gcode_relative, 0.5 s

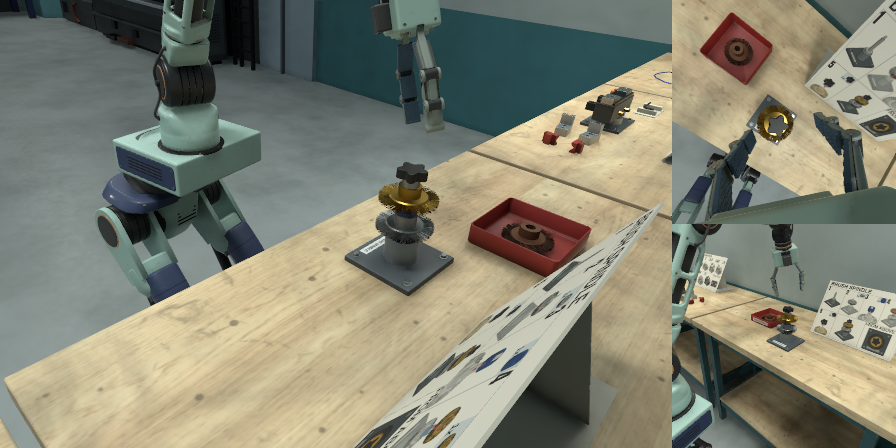R 610 -53 265, 31 -3 -95, 63 -74 23, 100. Base. Camera 884 -724 497, -45 73 -51, 83 55 6

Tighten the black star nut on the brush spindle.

G91 G1 X0.5 Y0.3 Z27.2 A-1.1 B-11.3 C0.1 S99.8
